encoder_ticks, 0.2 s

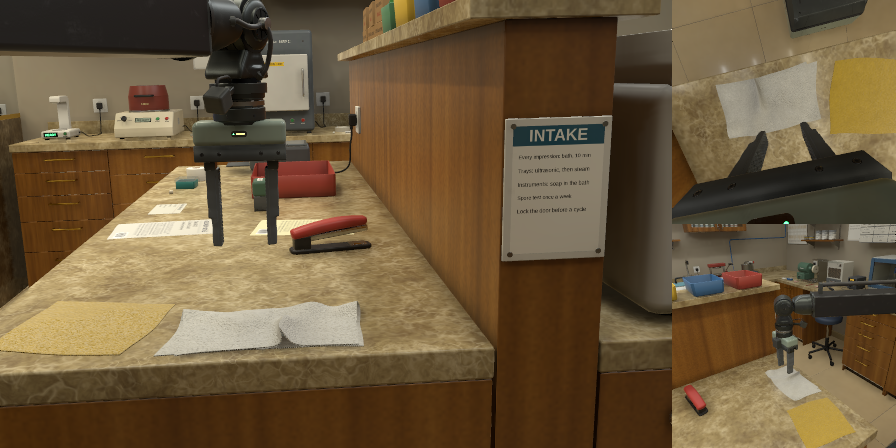R joints -60 306 1 -90 -30, 462 716 1013, -1 0 -100, -100 0 1, 56. Torso joints 769. Camera 523 -134 1207, 6 98 -21, 100 -7 -3
1367,306,2054,1024,1706,56,769

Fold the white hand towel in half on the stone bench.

1390,297,2052,1023,1683,56,769
